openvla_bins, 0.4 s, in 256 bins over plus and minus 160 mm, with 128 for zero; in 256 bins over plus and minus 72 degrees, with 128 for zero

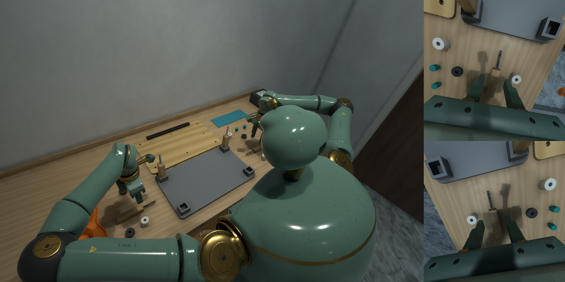R 224 -14 1059, -12 75 65, -59 -58 57, 44. L -269 195 768, -4 72 69, 58 58 -57, 40. Base. Camera 772, 8 -74 -67

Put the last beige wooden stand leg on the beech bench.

83 119 121 99 100 156 102 141 96 156 156 156 100 105 128 128 128
